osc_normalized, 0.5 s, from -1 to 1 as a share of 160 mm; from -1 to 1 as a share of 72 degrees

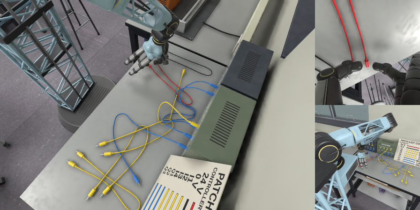R 574 80 36, -22 2 -98, -68 -72 14, 25, tips 0 -25 158, 30 122 159, 0 23 160, -30 125 157. Camera 811 -469 712, -15 44 -89, 93 37 3

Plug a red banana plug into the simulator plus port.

[0.001, -0.007, -0.063, -0.002, -0.005, -0.009, 0.79, 0.000, 0.023, -0.004, 0.000, -0.006, 0.006, 0.000, -0.037, -0.008, 0.000, 0.002, 0.006]
